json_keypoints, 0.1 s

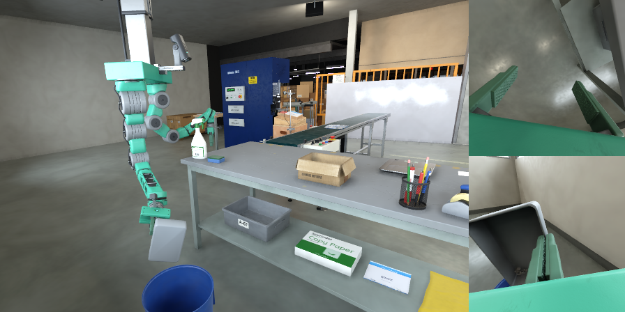R 198 -739 627, 20 -97 -14, -93 -23 27, 2. L 321 495 711, 0 0 -100, 0 -100 0, 104. Base. Camera 496 -1540 1102, 0 97 -24, 100 -1 -4
{"right": {"points": [174.0, -622.7, 644.8, 208.0, -736.4, 624.5, 187.7, -741.5, 630.4]}, "left": {"points": [321.1, 494.6, 831.0, 321.1, 432.6, 711.0, 321.1, 556.6, 711.0]}, "base": [0.0, 0.0, 0.000]}

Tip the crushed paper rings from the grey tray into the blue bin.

{"right": {"points": [172.9, -608.3, 623.8, 204.7, -724.3, 617.8, 185.9, -728.0, 623.4]}, "left": {"points": [321.3, 494.4, 830.9, 321.3, 432.4, 710.9, 321.3, 556.4, 710.9]}, "base": [0.0, 0.1, 0.000]}
